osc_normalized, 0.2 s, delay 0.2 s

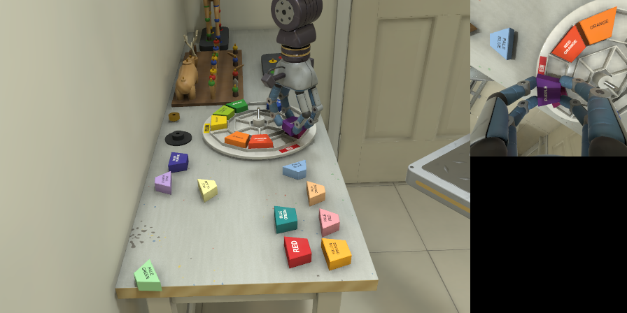R 698 89 65, 0 0 -100, 99 13 0, 33, tips 18 -24 146, 18 25 146, -18 25 146, -18 -24 146. Base. Camera 14 685 550, 71 -45 -54, -56 -83 -5

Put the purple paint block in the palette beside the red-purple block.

[0.060, -0.062, 0.000, 0.001, 0.001, 0.239, 0.71, 0.000, 0.000, 0.000, 0.000, 0.006, 0.001, 0.000, 0.013, 0.001, 0.000, 0.000, 0.000, 0.000, 0.000, 0.000]
